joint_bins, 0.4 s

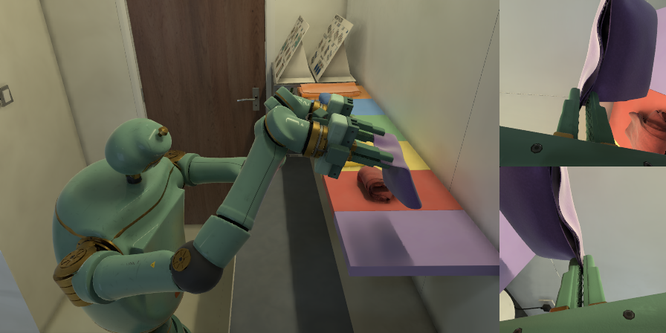R joints 119 12 -59 70 68 -95 -17, 674 -75 1432, 96 8 -26, 26 2 96, 4. L joints 106 -11 -24 65 34 -110 -27, 668 41 1431, 97 2 -26, -26 0 -97, 9. Torso joints 302. Base. Camera 574 -725 1767, -21 85 -49, 97 23 -3

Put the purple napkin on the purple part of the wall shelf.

113 133 126 115 101 182 96 9 129 129 105 97 102 175 131 16 128 128 128 128
